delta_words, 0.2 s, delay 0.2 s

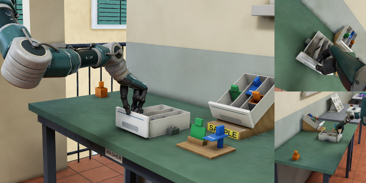R -12 310 1197, 2 100 -2, 77 0 64, 9, tips 15 32 125, 24 55 125, 6 55 125, -10 43 56, -22 42 51. Base. Camera 395, 0 20 98, 100 -2 0

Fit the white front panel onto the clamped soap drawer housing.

R up 2 open 6t500497500i500503500m501504500r500500500l501500500
